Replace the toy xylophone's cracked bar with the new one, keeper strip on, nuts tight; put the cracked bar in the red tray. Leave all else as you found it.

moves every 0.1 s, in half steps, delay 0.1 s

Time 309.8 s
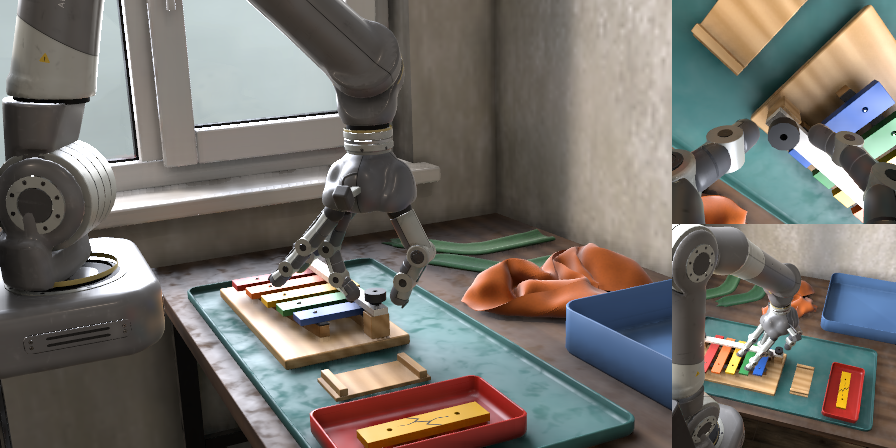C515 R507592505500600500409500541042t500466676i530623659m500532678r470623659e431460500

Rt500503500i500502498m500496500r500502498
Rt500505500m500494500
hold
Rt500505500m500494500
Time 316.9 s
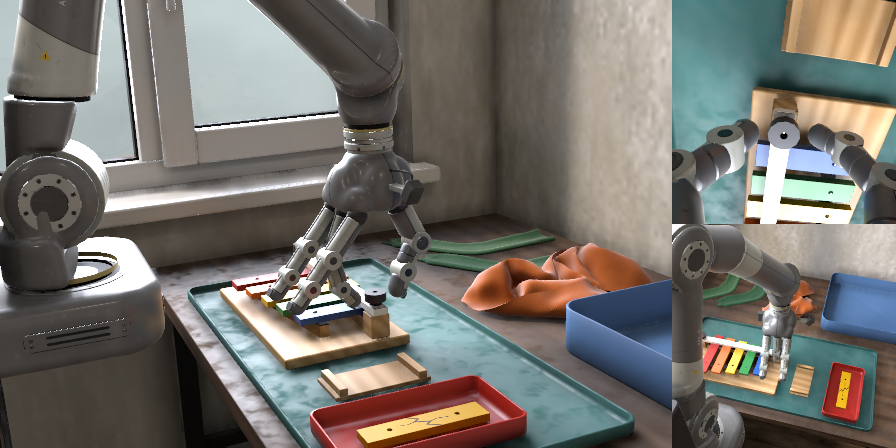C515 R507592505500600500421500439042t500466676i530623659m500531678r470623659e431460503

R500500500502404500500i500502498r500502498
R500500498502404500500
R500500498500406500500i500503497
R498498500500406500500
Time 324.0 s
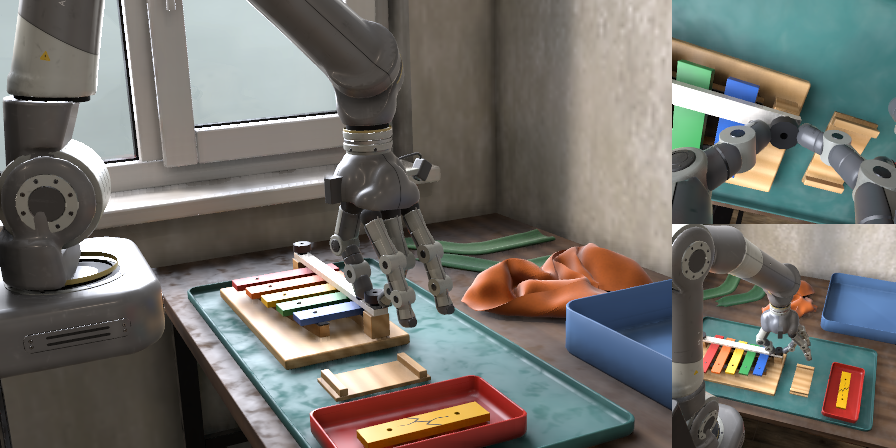C515 R507592505500600500545500411021t500477676i530595676m500521678r470595676e431460502

R500500500500594500500
R500500500500594500500
R500500500500594500500
R502500498500592500500
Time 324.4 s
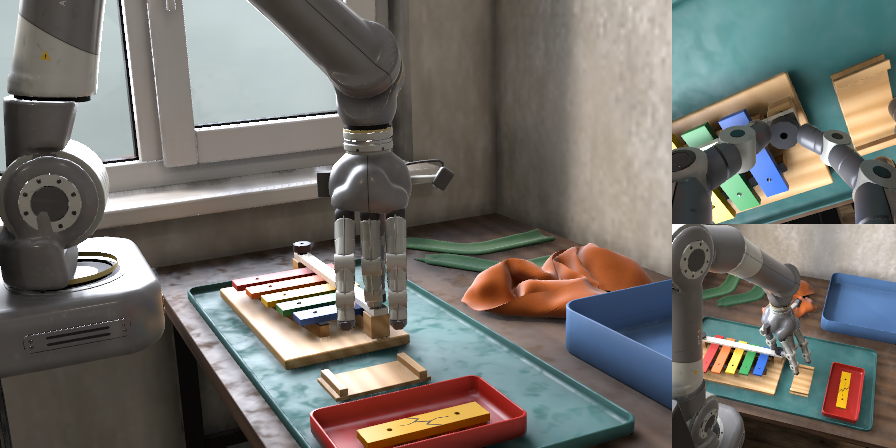C515 R507592505500600500484500401021t500477676i530595676m500521678r470595676e431460503

R502500498500592500500
R500500498500594500500
R500500498500594498500
R500500498500592498500
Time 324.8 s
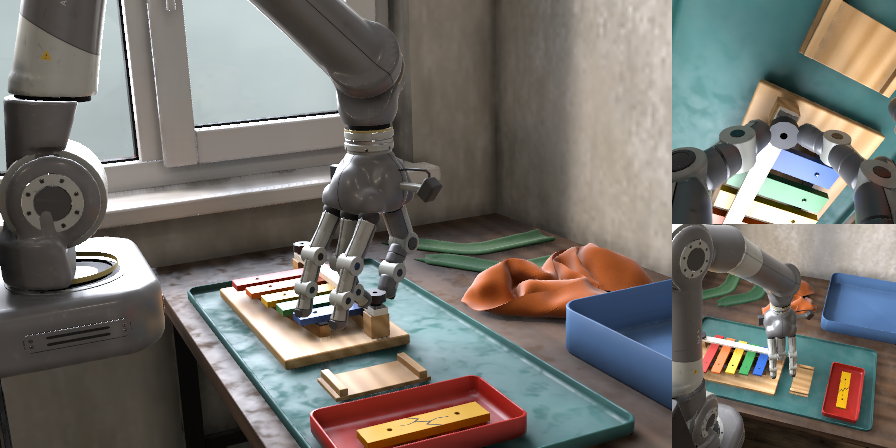C515 R507592505500600500418500443021t500477676i530595676m500521678r470595676e431460503

R500500498500582500500
R500500498500564500500
R500500498500540500500
R500500498500516500500
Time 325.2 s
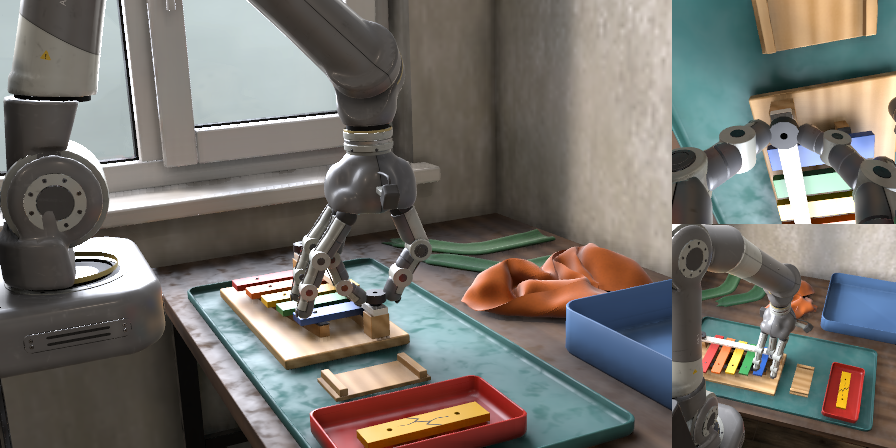C515 R507592505500600500401500487021t500477676i530595676m500521678r470595676e431460504

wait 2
Rt500515495m500478492
Rt500505499m500492498
Rt500499500m500501500
Rt500498500m500502500
Rt500497500m500503500
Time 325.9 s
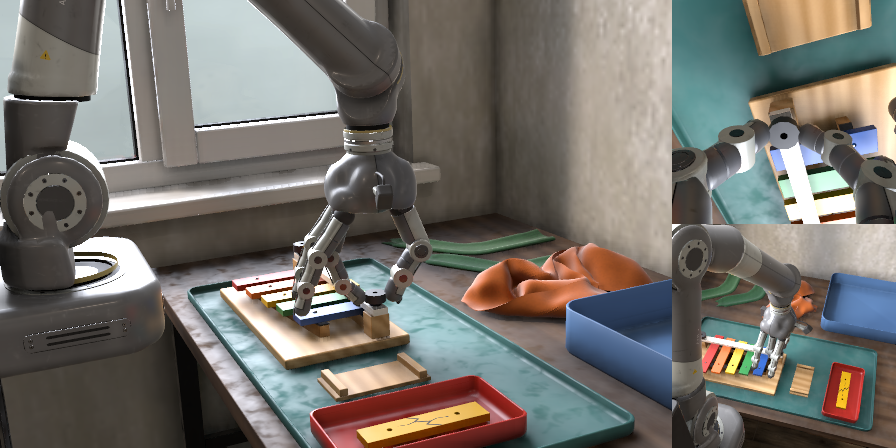C515 R507592505500600500400500491025t500475676i530595676m500523678r470595676e431460504

Rt500496500m500503500
Rt500491500i500514492m500508500r500514493
Rt500493500i500517491r500520489
Ri500517490r500520488
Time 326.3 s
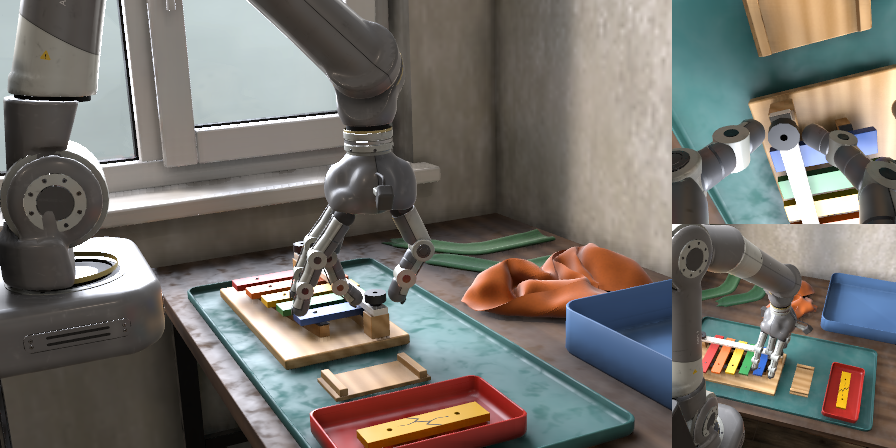C515 R507592505500600500400500491035t500470676i530601673m500528678r470602673e431460504

Ri500516489r500516489
R500498500500498500500i500512490r500511491
R500500500500480500500i500510492r500507494
R500500500500456500500r500503497
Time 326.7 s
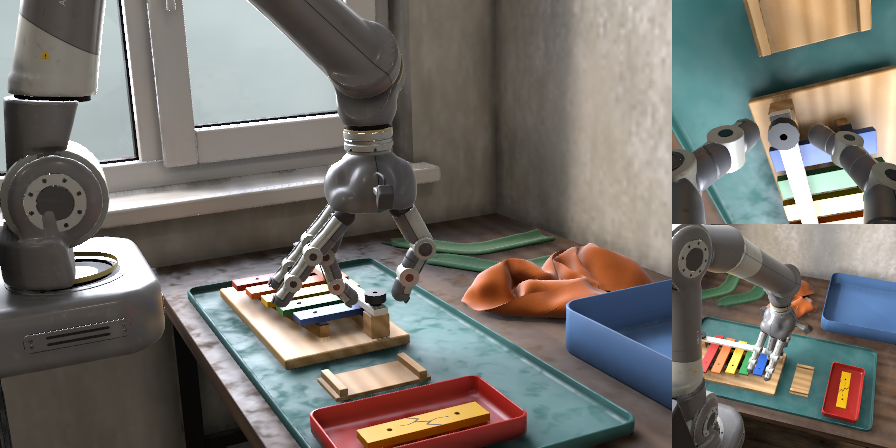C515 R507592505500600500401500484042t500466676i530621660m500532678r470620661e431460504

R500500502500432500500r500505496
R500498502500414500500i500501499
R500498500500406500500
R500500500500404500500r500501499
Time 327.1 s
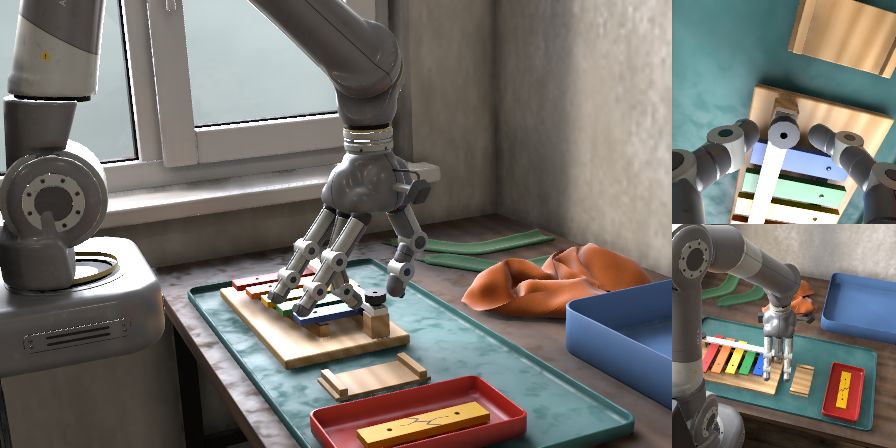C515 R507592505500600500428500430042t500466676i530624658m500532678r470624657e431460503

R500502500500406500500
R500502500500406500500
R500500500500406500500
R500498500500406500500
